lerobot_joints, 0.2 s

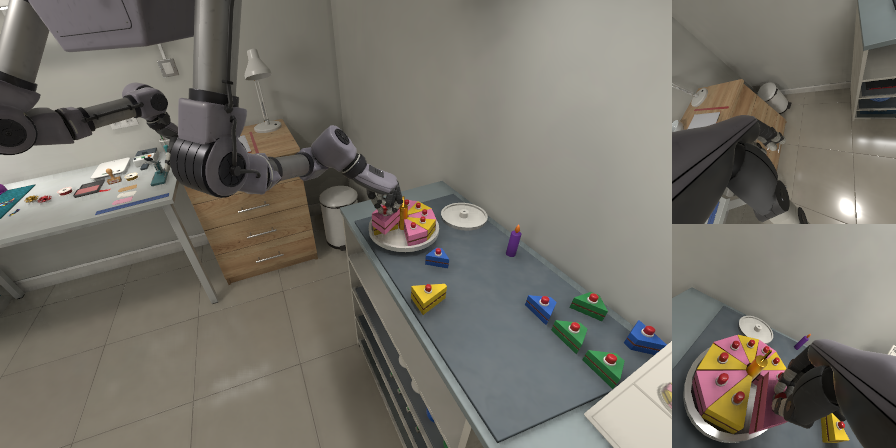R joints -31 -5 102 -48 -61 84, 242 -342 132, 0 -6 -100, 39 -92 6, 5, tips 15 38 124, 21 58 125, 5 58 125, -12 42 56, -28 40 51. L joints -46 13 135 6 -72 6, 167 305 212, -33 4 -94, -94 5 34, 96, tips 15 12 123, 26 -105 124, 5 -106 125, -16 -106 122, -40 -102 103. Torso joints 718. Base. Camera -419 -599 604, 69 43 -58, 46 -88 -11
{"right_j1.pos": -30.5, "right_j2.pos": -5.4, "right_j3.pos": 101.6, "right_j4.pos": -48.0, "right_j5.pos": -61.1, "right_j6.pos": 84.0, "right_grip.pos": 5, "right_thumb_x.pos": 15.2, "right_thumb_y.pos": 38.0, "right_thumb_z.pos": 124.1, "right_index_x.pos": 21.4, "right_index_y.pos": 57.9, "right_index_z.pos": 124.8, "right_middle_x.pos": 5.0, "right_middle_y.pos": 58.1, "right_middle_z.pos": 124.5, "right_ring_x.pos": -11.7, "right_ring_y.pos": 42.1, "right_ring_z.pos": 56.4, "right_little_x.pos": -27.7, "right_little_y.pos": 40.0, "right_little_z.pos": 50.6, "left_j1.pos": -45.9, "left_j2.pos": 12.6, "left_j3.pos": 135.3, "left_j4.pos": 5.7, "left_j5.pos": -71.6, "left_j6.pos": 5.8, "left_grip.pos": 100, "left_thumb_x.pos": 15.0, "left_thumb_y.pos": 12.0, "left_thumb_z.pos": 123.1, "left_index_x.pos": 25.9, "left_index_y.pos": -105.4, "left_index_z.pos": 124.4, "left_middle_x.pos": 5.0, "left_middle_y.pos": -106.2, "left_middle_z.pos": 125.3, "left_ring_x.pos": -16.1, "left_ring_y.pos": -106.3, "left_ring_z.pos": 121.7, "left_little_x.pos": -39.7, "left_little_y.pos": -102.0, "left_little_z.pos": 103.2, "t1.pos": 717.9, "forward.pos": 0.0, "left.pos": 0.0, "turn_left.pos": 0.0}

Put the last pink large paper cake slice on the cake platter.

{"right_j1.pos": -30.5, "right_j2.pos": -5.3, "right_j3.pos": 100.9, "right_j4.pos": -48.3, "right_j5.pos": -60.4, "right_j6.pos": 83.8, "right_grip.pos": 0, "right_thumb_x.pos": 16.2, "right_thumb_y.pos": 48.2, "right_thumb_z.pos": 120.7, "right_index_x.pos": 21.3, "right_index_y.pos": 53.2, "right_index_z.pos": 123.4, "right_middle_x.pos": 5.0, "right_middle_y.pos": 52.5, "right_middle_z.pos": 122.0, "right_ring_x.pos": -11.5, "right_ring_y.pos": 41.4, "right_ring_z.pos": 57.0, "right_little_x.pos": -27.4, "right_little_y.pos": 39.7, "right_little_z.pos": 51.3, "left_j1.pos": -45.9, "left_j2.pos": 12.6, "left_j3.pos": 135.4, "left_j4.pos": 5.7, "left_j5.pos": -71.6, "left_j6.pos": 5.8, "left_grip.pos": 100, "left_thumb_x.pos": 15.0, "left_thumb_y.pos": 11.9, "left_thumb_z.pos": 123.1, "left_index_x.pos": 25.9, "left_index_y.pos": -105.4, "left_index_z.pos": 124.4, "left_middle_x.pos": 5.0, "left_middle_y.pos": -106.2, "left_middle_z.pos": 125.3, "left_ring_x.pos": -16.1, "left_ring_y.pos": -106.3, "left_ring_z.pos": 121.7, "left_little_x.pos": -39.7, "left_little_y.pos": -102.0, "left_little_z.pos": 103.2, "t1.pos": 717.8, "forward.pos": -0.2, "left.pos": -0.1, "turn_left.pos": 0.0}
